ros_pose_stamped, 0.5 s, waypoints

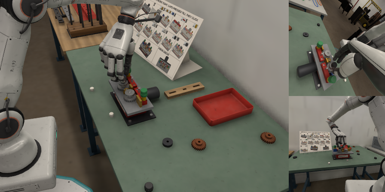R 473 205 136, 0 1 -100, -62 -79 -1, 28, tips 21 42 176, 34 91 178, 9 91 178, -14 58 93, -30 56 84. Base. Camera 358 -676 755, 17 75 -64, 98 -22 0
pose: {position: {x: 0.4729, y: 0.2048, z: 0.1360}, orientation: {x: -0.945, y: 0.327, z: 0.003, w: 0.007}}
gripper: {position: 0.0276}
thumb: {thumb_x: 0.0212, thumb_y: 0.0418, thumb_z: 0.1763}
index: {index_x: 0.0341, index_y: 0.0906, index_z: 0.1777}
middle: {middle_x: 0.0085, middle_y: 0.0909, middle_z: 0.1781}
ring: {ring_x: -0.0143, ring_y: 0.0576, ring_z: 0.0927}
little: {little_x: -0.0305, little_y: 0.0555, little_z: 0.0841}
base: {forward: 0.0000, left: 0.0000, turn_left: 0.000}

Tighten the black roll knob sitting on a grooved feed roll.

pose: {position: {x: 0.4725, y: 0.2042, z: 0.1368}, orientation: {x: -0.988, y: -0.154, z: 0.000, w: -0.001}}
gripper: {position: 0.0278}
thumb: {thumb_x: 0.0213, thumb_y: 0.0419, thumb_z: 0.1763}
middle: {middle_x: 0.0085, middle_y: 0.0907, middle_z: 0.1781}
ring: {ring_x: -0.0143, ring_y: 0.0576, ring_z: 0.0928}
little: {little_x: -0.0304, little_y: 0.0558, little_z: 0.0838}
base: {forward: -0.0001, left: -0.0001, turn_left: 0.000}
